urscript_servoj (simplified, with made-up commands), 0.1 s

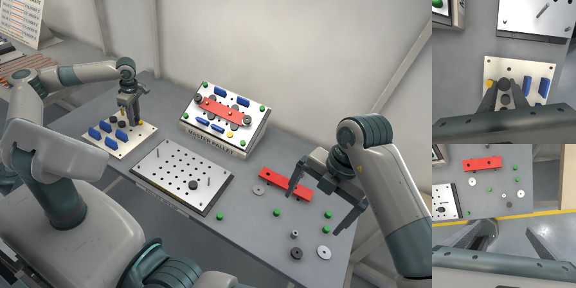R joints 148 69 -111 115 -57 112 -117, 401 -420 313, 0 -1 -100, -25 -97 0, 128. L joints 92 60 -85 106 93 -96 -29, 572 374 75, 0 0 -100, -97 -26 0, 35. Torso joints 628. Base. Camera -45 -347 867, 64 31 -71, 52 -85 9
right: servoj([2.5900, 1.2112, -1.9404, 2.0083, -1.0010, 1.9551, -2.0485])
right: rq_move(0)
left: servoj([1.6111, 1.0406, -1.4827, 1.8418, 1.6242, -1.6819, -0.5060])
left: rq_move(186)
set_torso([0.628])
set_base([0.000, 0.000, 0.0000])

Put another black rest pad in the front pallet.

right: servoj([2.5910, 1.2103, -1.9398, 2.0057, -0.9996, 1.9567, -2.0494])
left: servoj([1.6445, 0.8951, -1.4904, 1.7733, 1.6431, -1.6971, -0.4263])
left: rq_move(255)
set_torso([0.627])
set_base([0.000, 0.000, -0.0001])
